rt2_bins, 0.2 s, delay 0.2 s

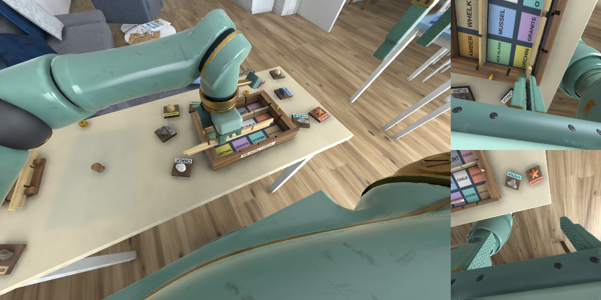R 334 -457 1088, 0 -1 -100, 0 -100 1, 110. L 394 -102 906, 1 0 -100, -100 0 -1, 4. Base. Camera 184 -23 1227, 46 -20 -86, -40 -92 0

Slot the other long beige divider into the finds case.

0 128 128 128 128 128 128 0 128 128 128 128 128 128 254 139 100 129
